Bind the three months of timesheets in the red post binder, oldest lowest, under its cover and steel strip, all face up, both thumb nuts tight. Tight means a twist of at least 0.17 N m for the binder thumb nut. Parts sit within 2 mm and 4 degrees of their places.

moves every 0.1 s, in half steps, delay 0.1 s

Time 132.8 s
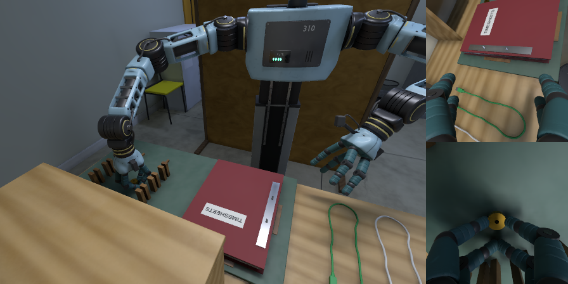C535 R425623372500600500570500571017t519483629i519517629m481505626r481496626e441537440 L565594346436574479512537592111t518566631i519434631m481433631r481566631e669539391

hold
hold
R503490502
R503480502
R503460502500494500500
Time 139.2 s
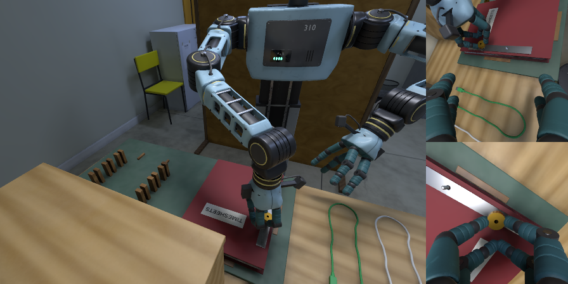C535 R520613329499600500515500401017t519483629i519516629m481505626r481496626e487540396 L566594346436573479512537592111t518566631i519434631m481433631r481566631e669539391

R502502504
R500502503
hold
hold
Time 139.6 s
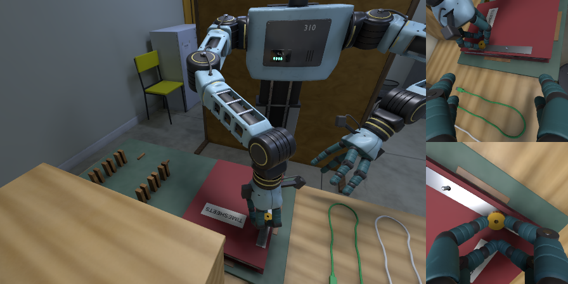C535 R520613329499600500515500401017t519483629i519516629m481505626r481496626e487540396 L565594346436573479512537592111t518566631i519434631m481433631r481566631e669539391

hold
R499502509500546500500
R498506516500594500500
R501506523498630499500
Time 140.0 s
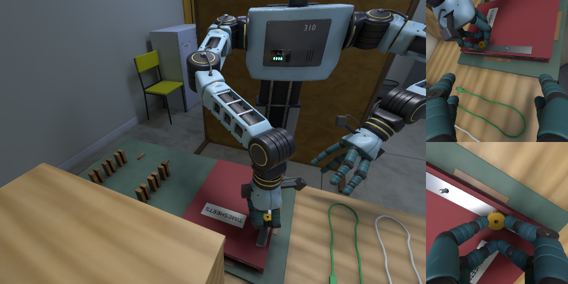C535 R520614330499600500503500400017t519483629i519516629m481505626r481496626e487540396 L566594346436573479512537592111t518566631i519434631m481433631r481566631e669539391

R504504525498644499500
R509500521498648499500
R513498519500650500500
R517498514500652500500
